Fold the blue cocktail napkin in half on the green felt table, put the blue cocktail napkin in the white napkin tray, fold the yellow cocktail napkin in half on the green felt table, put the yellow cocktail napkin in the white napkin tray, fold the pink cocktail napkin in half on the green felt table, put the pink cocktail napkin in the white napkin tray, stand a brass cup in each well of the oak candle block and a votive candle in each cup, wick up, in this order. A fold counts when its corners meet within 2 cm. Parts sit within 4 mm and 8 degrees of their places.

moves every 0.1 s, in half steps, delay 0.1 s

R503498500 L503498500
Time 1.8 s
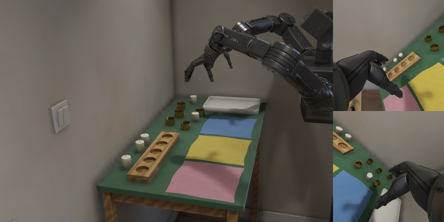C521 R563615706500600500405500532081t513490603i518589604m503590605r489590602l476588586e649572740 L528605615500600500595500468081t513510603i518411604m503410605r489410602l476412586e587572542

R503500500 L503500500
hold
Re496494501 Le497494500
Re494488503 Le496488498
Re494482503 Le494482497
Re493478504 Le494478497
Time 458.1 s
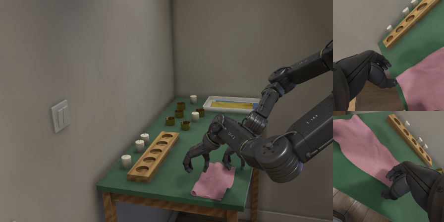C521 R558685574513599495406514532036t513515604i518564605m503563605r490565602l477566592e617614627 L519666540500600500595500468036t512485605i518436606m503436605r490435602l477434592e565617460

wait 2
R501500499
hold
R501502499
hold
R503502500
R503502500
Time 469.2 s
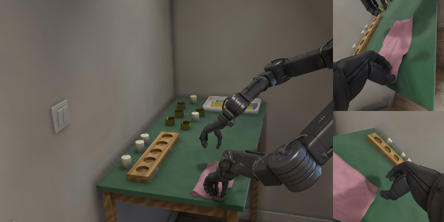C521 R536666585500600500405500532037t513515604i517564606m503564605r490565602l477566592e612605629 L536686531500600500548500412015t514473604i517444606m503447605r490447602l476438592e570614445

hold
hold
L504508496
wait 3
L504498496
L504488496
L503472497499498499500
L500458503500496500500
L494454508500488500500i500501500
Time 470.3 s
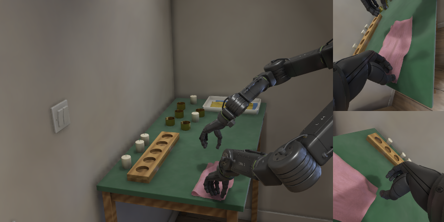C521 R536666585500600500405500532037t513515604i517564606m503564605r490565602l477566592e612605629 L537685530501600499549499413013t514473604i517447605m503448605r490447602l477438592e570613444

L490460512500480500500
L490472512500482500500
hold
hold
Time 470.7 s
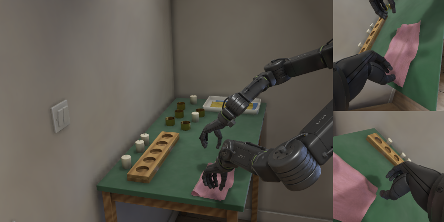C521 R536666585500600500405500532037t513515604i517564606m503564605r490565602l477566592e612605629 L535679532501600499556499417012t514473604i517448605m503448605r490447602l477438592e569612444

hold
hold
L499492501500494500500t499505500i500496500m500496500r500496500l500503500
R499500501 L493484507500486500500t499511500i500490500m500490500r500492500l500497500
R496500501 L485476511501478501500t499512500i500489500m500489500r500490500l500495500
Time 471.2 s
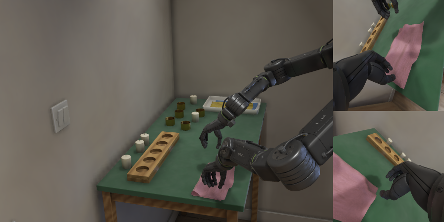C521 R536666585500600500405500532037t513515604i517564606m503564605r490565602l477566592e612605629 L535678532501600499558499418014t514473604i517447605m503447605r490446602l476439592e569612444

R494502503 L480470516501470501500
R494504503 L475470517501464501500r500496500
R494508503 L472472520501462501500
R493512501 L468478518501462501500
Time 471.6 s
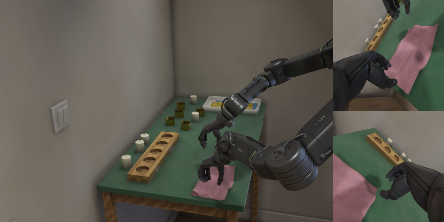C521 R535666585500600500405500532037t513515604i517564606m503564605r490565602l477566592e611605629 L531674534501600500569499428036t513485604i517437605m503436605r490437602l476434592e569614447

R493514501 L465484518500462503500
R493516501 L461492520499462501500
R493520504 L458500519499464501500
R493522504 L457508518500466500500
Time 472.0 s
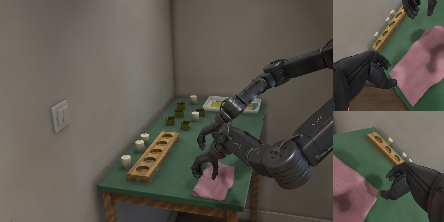C521 R533669586500600500405500532037t513515604i517564606m503564605r490565602l477566592e611606627 L525671538500600500583500445037t513485604i517436605m503436605r490436602l476434592e568616453

R493526504 L458516517500470500500
R494530503 L460524515501474501500
R496534501 L465532513500478503500
R497540500 L476540509500484503500e500512538
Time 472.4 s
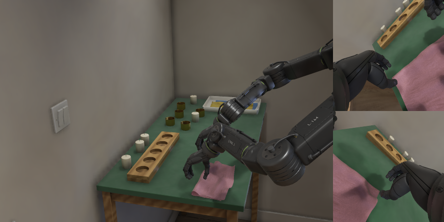C521 R532673586500600500405500532037t513515604i517564606m503564605r490565602l477566592e610608626 L518673541501600500592499461037t513485604i517436605m503436605r490436602l476434592e567619461

R500546500 L484544506
R500546500 L493544501
R503544500 L499542501500498500500
R503534500 L501536499
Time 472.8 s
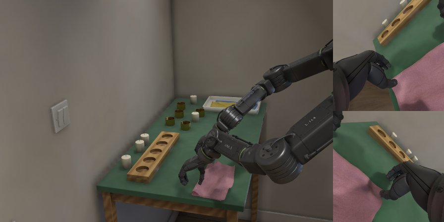C521 R531680586500600500405500532037t513515604i517564606m503564605r490565602l477566592e610611623 L514680542500600500594500467037t513485604i517436605m503436605r490436602l476434592e567621466

R503526500 L503528500
R501516499 L503516500
hold
L501502499
